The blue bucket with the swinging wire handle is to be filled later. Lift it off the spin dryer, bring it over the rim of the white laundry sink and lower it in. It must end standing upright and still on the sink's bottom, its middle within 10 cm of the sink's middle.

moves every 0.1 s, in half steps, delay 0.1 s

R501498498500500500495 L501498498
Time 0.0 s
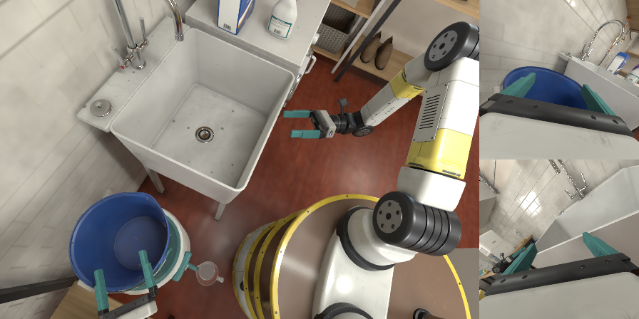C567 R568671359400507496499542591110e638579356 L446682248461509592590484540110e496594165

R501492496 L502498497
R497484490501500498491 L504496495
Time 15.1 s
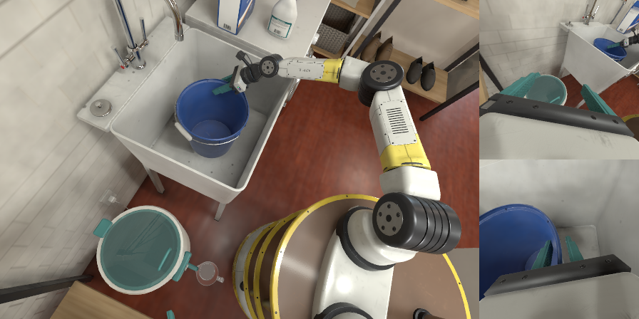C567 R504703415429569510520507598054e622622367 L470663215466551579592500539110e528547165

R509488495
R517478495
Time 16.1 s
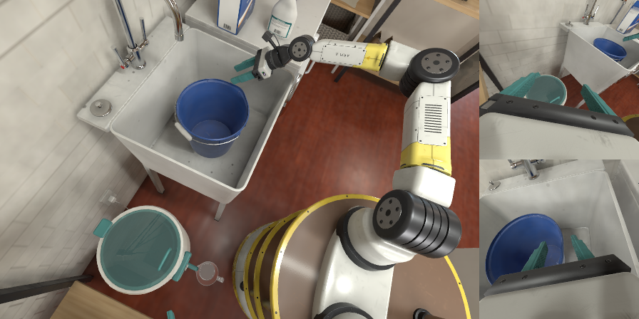C567 R522675413427567511519505598057e642604362 L470662215466551579592500539110e528547165

R515412497507492511500e532482485
R511426496507494508500e524488489
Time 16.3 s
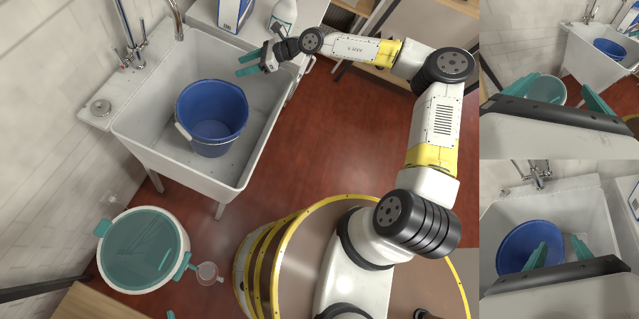C567 R524664412424564511516502599057e648600360 L470662215466551579592500539110e528547165

R507448498505496507500e515492494
R504464498e505494497
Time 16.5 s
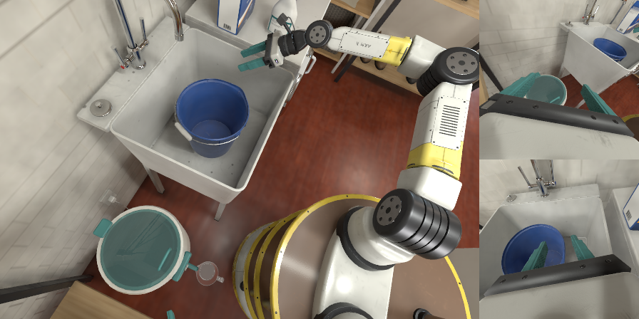C567 R525657412422562511514500599057e651598358 L470662215466551579592500539110e527547165

R504482498
hold
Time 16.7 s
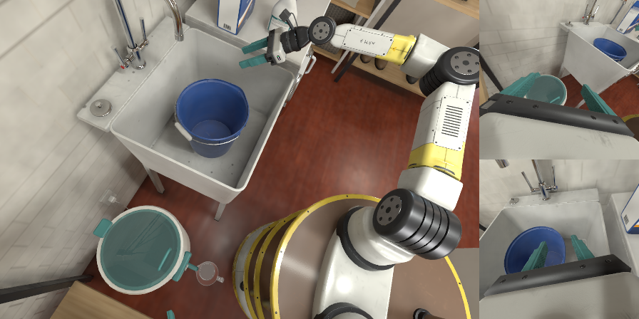C567 R525654412421561511514500599057e652597358 L470663215466551579592500539110e527547165

R501498498
hold
hold
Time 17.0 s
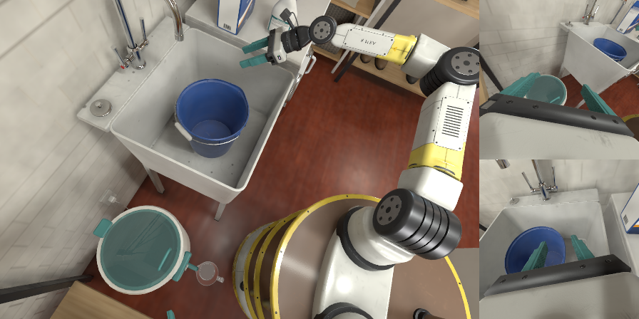C567 R525654412421561511514500599057e652597358 L470663215466551579592500539110e527547165

hold
R498496499
R497496500
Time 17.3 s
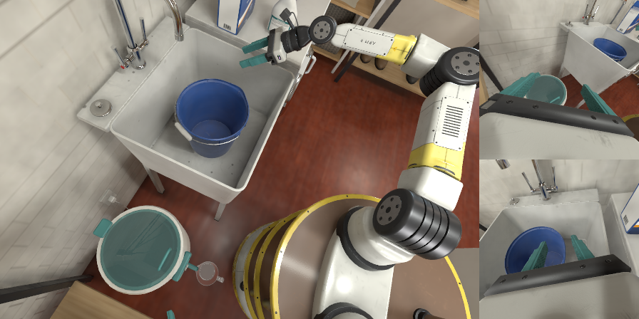C567 R525654412421561511514500599057e652597358 L470662215466551579592500539110e527547165

hold
hold
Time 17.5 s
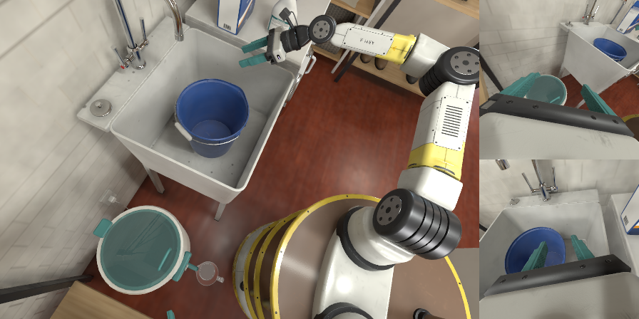C567 R525654412421561511514500599057e652597358 L470663215466551579592500539110e528547165

hold
hold
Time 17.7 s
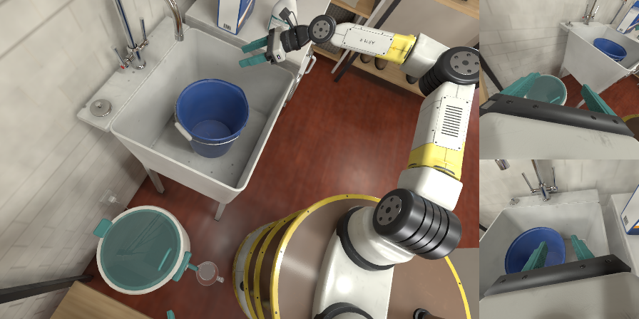C567 R525654412421561511514500599057e652597358 L470662215466551579592500539110e528547165

hold
hold
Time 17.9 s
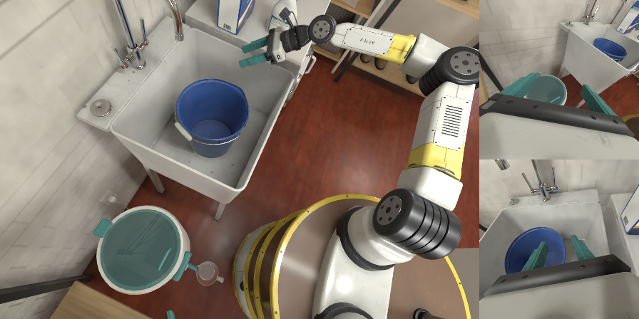C567 R525654412421561511514500599057e652597358 L470662215466551579592500539110e528547165

hold
hold
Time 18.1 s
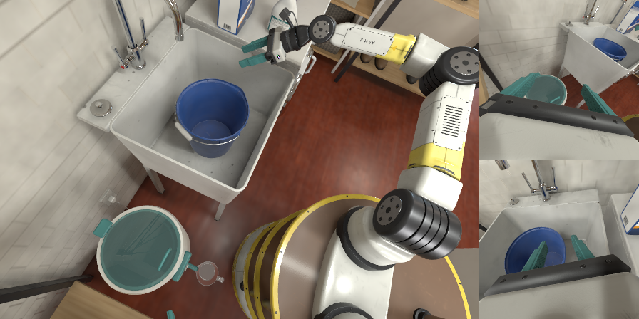C567 R525654412421561511514500599057e652597358 L470662215466551579592500539110e528547165

hold
hold
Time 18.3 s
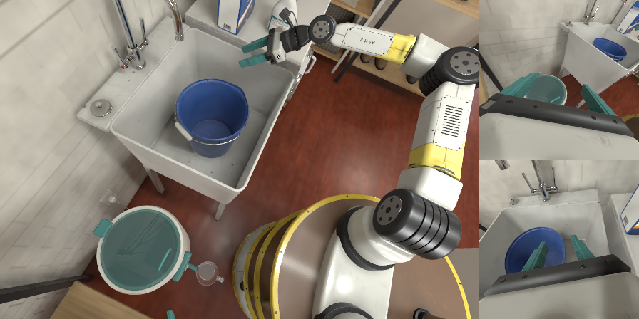C567 R525654412421561511514500599057e652597358 L470662215466551579592500539110e528547165

done
